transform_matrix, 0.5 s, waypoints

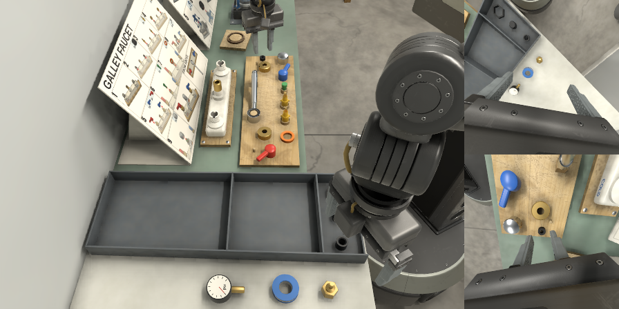R 386 -450 58, 0 0 -100, 98 -17 0, 34. L 602 250 239, 0 0 -100, 0 100 0, 110. Camera 838 406 761, -22 -58 -78, -90 42 -7
right matrix: 0.175 0.985 0.003 0.386 0.985 -0.175 0.003 -0.450 0.004 0.003 -1.000 0.058; gripper: 0.034
left matrix: -1.000 0.000 0.000 0.602 0.000 1.000 0.000 0.250 0.000 0.000 -1.000 0.239; gripper: 0.110

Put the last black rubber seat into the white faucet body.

right matrix: 0.174 0.985 0.003 0.387 0.985 -0.174 0.003 -0.450 0.004 0.002 -1.000 0.027
left matrix: -1.000 -0.002 0.000 0.602 -0.002 1.000 0.000 0.250 0.000 0.000 -1.000 0.239
